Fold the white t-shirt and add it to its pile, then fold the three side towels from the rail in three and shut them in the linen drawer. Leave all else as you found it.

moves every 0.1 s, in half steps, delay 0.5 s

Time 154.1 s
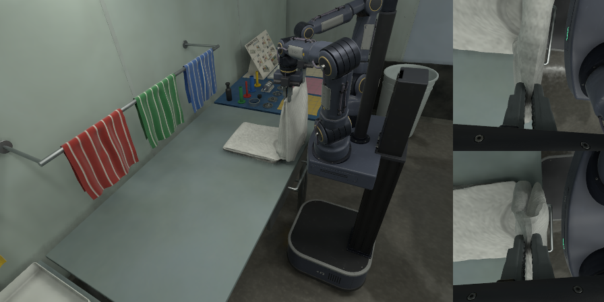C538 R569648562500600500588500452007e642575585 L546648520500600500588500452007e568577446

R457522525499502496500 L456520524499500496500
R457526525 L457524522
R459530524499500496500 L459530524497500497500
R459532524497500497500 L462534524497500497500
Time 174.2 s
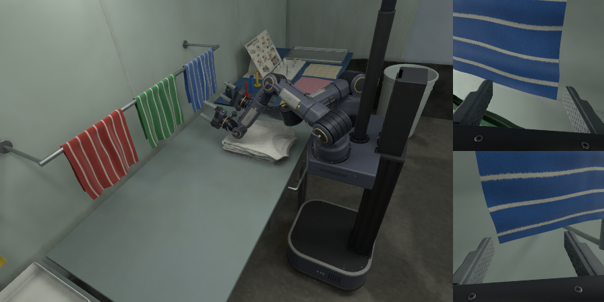C538 R469673621420458543537409480080e554672531 L443677576420458543463591520081e536637543

Le462486467
L501496499e459484464
Le461490466
hold
hold
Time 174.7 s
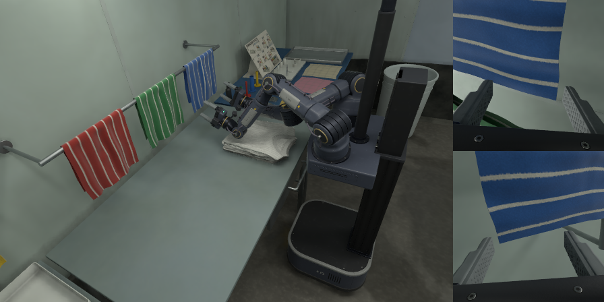C538 R470673621420458544537409480080e554673531 L443677576420458543463591520081e535637543

hold
hold
hold
Re494486506
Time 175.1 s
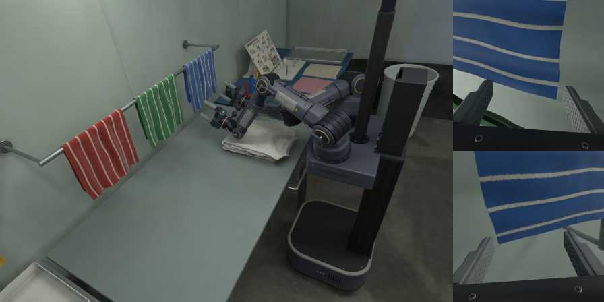C538 R470673621420458543537409480080e554672531 L443677575420458543463591520081e528634536

Re489464511
Re484450521
Re484444524
Re487450524
hold
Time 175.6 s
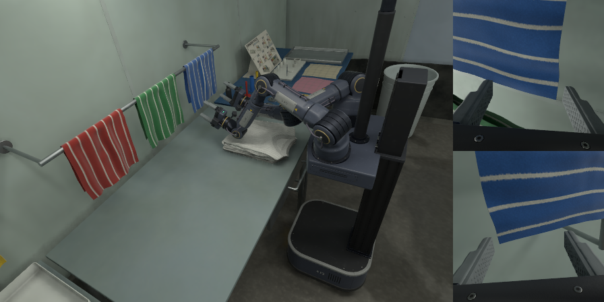C538 R470673621420458543537409480080e554673531 L443677575420458543463591520081e527634535

hold
hold
hold
hold
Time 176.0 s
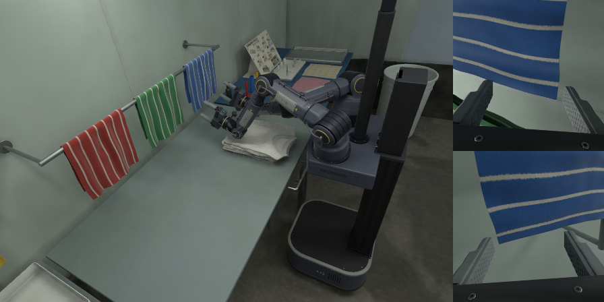C538 R470673621421458544537409480080e552663534 L443677575420458543463591520081e527633535

L503502500e489502491
L503508500499500499500e476502479
L501512499497500497500e462500464
L501510499e454498450
L503498500e450498440
L503486500501502501500e454500442
